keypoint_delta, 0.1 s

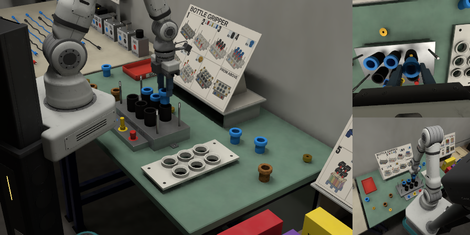R -35 747 1489, 0 100 0, 56 0 -83, 42. Base. Camera 1731, 0 50 87, 100 -1 0

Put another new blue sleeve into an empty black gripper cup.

R501504500506500492495500508 B500500500
